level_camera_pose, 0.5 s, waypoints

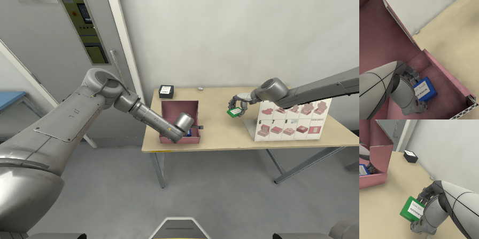R 332 474 539, 0 100 0, -43 0 90, 51, tips 13 16 134, 25 83 136, 6 84 136, -11 84 132. L 36 612 493, -1 100 -1, -1 -1 -100, 51, tips 13 -17 134, 25 -84 135, 7 -84 135, -12 -84 131. Base. Head 0 45. Camera 636, 0 71 70, 100 0 0
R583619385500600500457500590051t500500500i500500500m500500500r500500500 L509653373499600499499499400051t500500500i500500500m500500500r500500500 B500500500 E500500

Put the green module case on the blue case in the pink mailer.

R583618384500600500457500590036t501523496i499487498m500494499r501496499 L509654373500600500500500400054t500502500i500498500m500499500r500498500
